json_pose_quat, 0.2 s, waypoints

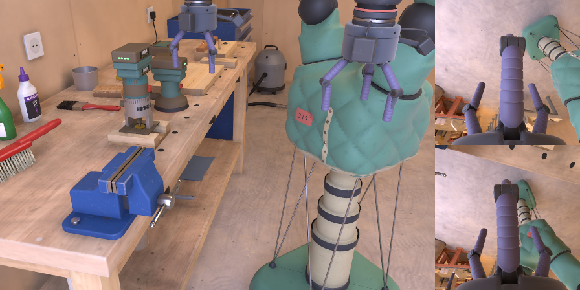R 526 -68 1119, 0 0 -100, 0 -100 0, 102. L 437 338 1125, 0 0 -100, 0 -100 0, 102. Camera 976 745 1371, -47 -76 -45, -85 52 0
{"right": {"position": [0.526, -0.068, 1.119], "rotation": [0.000, -1.000, 0.000, 0.001], "gripper": 0.102}, "left": {"position": [0.437, 0.338, 1.125], "rotation": [0.001, 1.000, 0.000, -0.001], "gripper": 0.102}}

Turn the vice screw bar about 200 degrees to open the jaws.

{"right": {"position": [0.525, -0.068, 1.118]}, "left": {"position": [0.447, 0.334, 1.115], "rotation": [0.016, 1.000, 0.000, 0.021], "gripper": 0.062}}
